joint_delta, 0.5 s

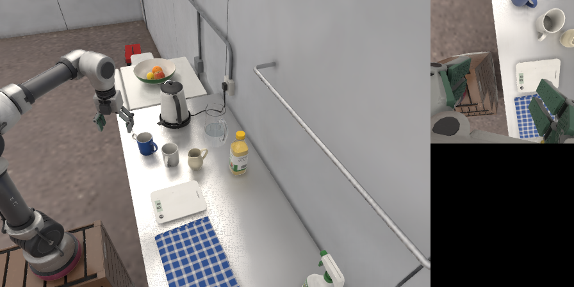R joints 49 -3 92 1 91 -26, 467 -423 1272, 1 1 -100, -39 -92 -1, 95. Camera -422 -490 1981, 67 -24 -70, -34 -94 0

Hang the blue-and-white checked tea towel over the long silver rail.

R672516530492459468500
